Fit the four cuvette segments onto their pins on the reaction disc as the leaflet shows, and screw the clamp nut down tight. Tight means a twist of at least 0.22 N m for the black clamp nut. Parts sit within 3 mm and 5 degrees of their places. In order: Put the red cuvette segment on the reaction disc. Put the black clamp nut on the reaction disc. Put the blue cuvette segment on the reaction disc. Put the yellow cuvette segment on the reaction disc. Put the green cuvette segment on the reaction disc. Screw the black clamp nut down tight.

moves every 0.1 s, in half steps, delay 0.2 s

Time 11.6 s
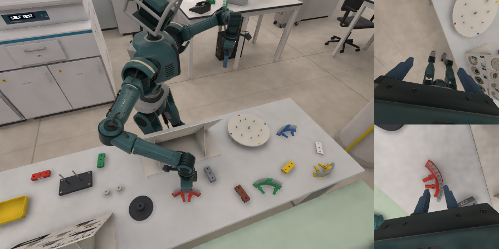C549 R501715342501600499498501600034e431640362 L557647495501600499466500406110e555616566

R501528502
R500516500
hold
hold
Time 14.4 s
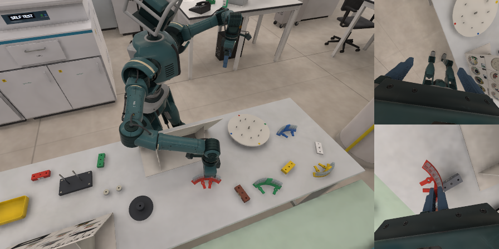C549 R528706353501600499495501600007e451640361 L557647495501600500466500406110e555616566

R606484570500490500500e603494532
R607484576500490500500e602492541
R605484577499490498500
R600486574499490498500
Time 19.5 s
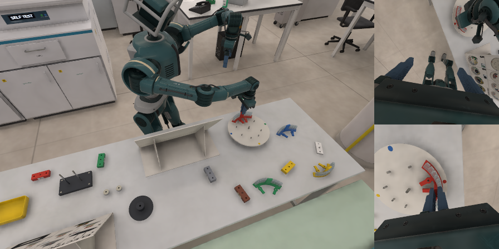C549 R587711457502600500467501594007e521647422 L557647495501600500466500406110e555616566

hold
R499504503
hold
hold
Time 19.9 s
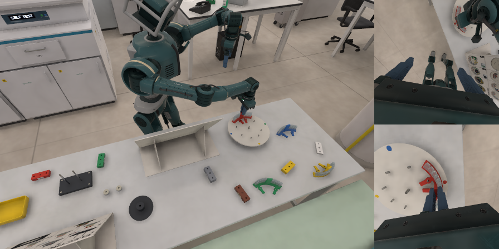C549 R587712457501600499467501594007e521647422 L557647495501600499466500406110e555616566

R500500500500500500500
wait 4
R500500500500500500527
R499502503
hold
hold
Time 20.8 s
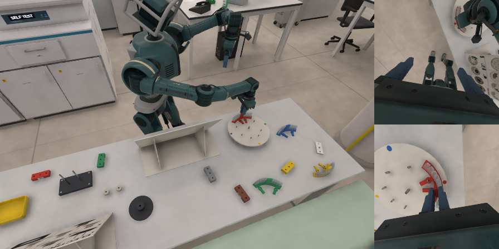C549 R587712457501600499467501594015e521647422 L557647495501600499466500406110e555616566

hold
hold
R498490490
R496470472
R491458441
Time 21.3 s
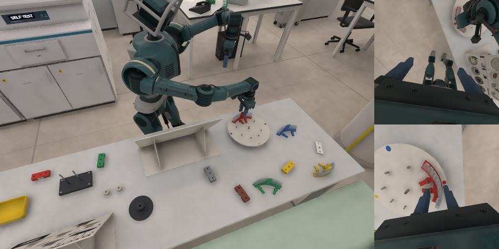C549 R587713458501600499467501594034e521647422 L557647495501600499466500406110e555616566

R483464408500498500500
R479474384501494502528
R479482373501490502500
R479490373500488500500
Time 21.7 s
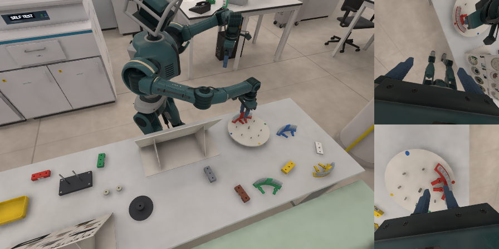C549 R585706446502600499466502594034e518643411 L557647495501600499466500406110e555616566

R478496376500484500500
R479502380500478500500
R480506382501476502500
R480510382501474502500
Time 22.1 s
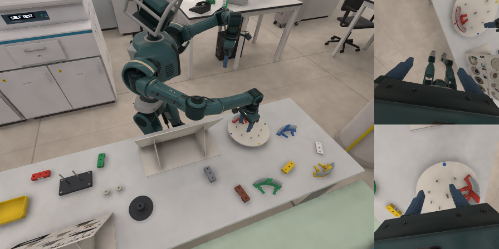C549 R581703420502600499458501591062e509642394 L557647495501600499466500406110e555616566

R474512384500474500500
R467512380500474500500
R463508375500474500500
R457504377500474500500
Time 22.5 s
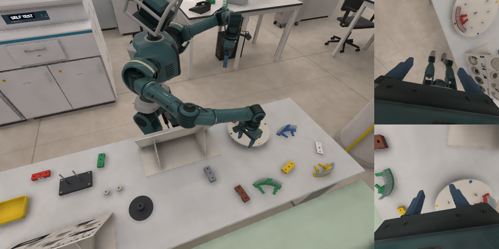C549 R576705395501600500442500581062e501643385 L557647495501600499466500406110e555616566

R448502383498474501500
R437504391498474501500
R422508399500474500500
R412512406500474500500
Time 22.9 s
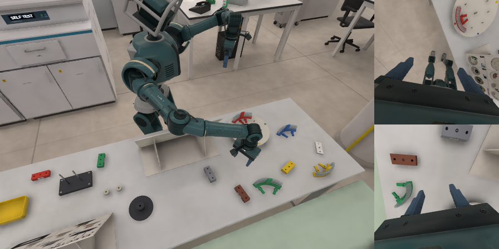C549 R567706369501600501427500569062e492643377 L557647495501600499466500406110e555616566

R404514414500476500500
R398514425500474500500
R391514436500474500500
R384512445500474500500
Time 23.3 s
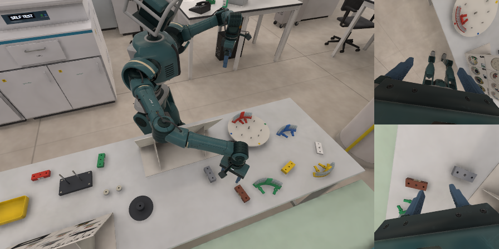C549 R549708349501600501416500554062e476644368 L557647495501600499466500406110e555616566

R380512452500474500500
R380510459500474500500
R382508469501476502500
R380510476501476502500
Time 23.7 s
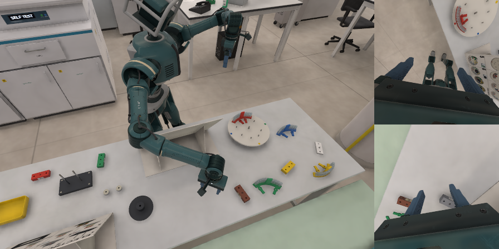C549 R525711337501600501407501537062e454643362 L557647495501600499466500406110e555616566

R377512479500474500500
R375514484500474500500
R376512488500476500500
R378512492501478502500
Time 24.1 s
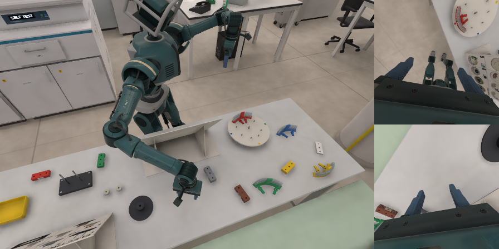C549 R499713331501600501402501519062e433641362 L557647495501600499466500406110e555616566

R380516491501482502500e419484530
R381520488500486500500e426490531
R380524487500490500500
R395528485500494500500
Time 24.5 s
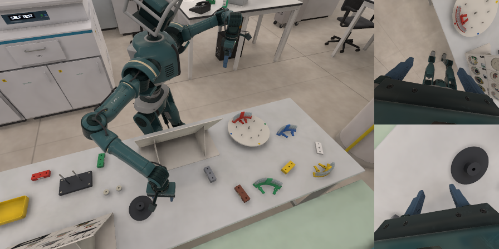C549 R473716329501600501400501502062e414637368 L557647495501600499466500406110e555616566

R423534488
R456530491
R481518494
hold
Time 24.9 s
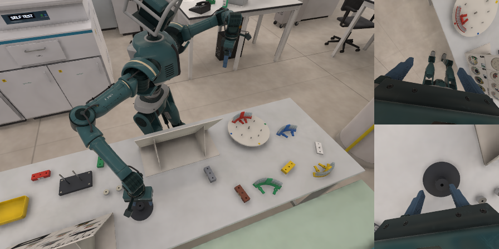C549 R451722326501600501400501497062e403635373 L557647495501600499466500406110e555616566

hold
R498520501
R496540500501500502460
R497532499501500502460
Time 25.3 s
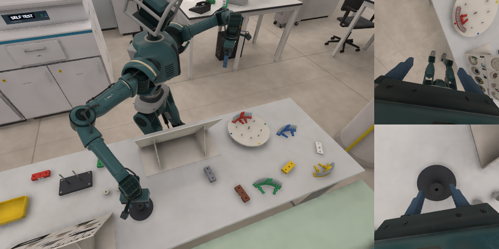C549 R449724325501600501400501497062e403635373 L557647495501600499466500406110e555616566

R499510498500500500460
R500500500499500498460
R500500500500500500461
hold
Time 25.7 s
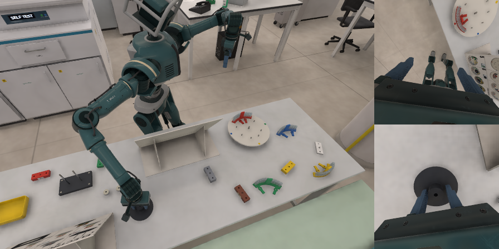C549 R448730325500600501400500497039e406635372 L557647495501600500466500406110e555616566

R503496501
R508470504
R517440505
R538416510500498500500e483500511
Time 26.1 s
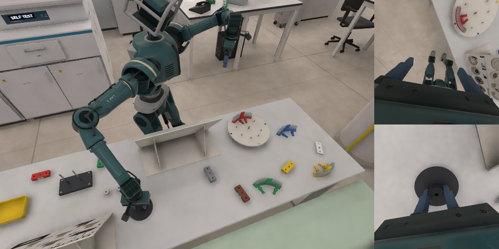C549 R448730325500600501400500497034e406635372 L557647495501600499466500406110e555616566

R559408515500496500500
R580412520500492500500
R593422526502486499500
R603430524502478499500
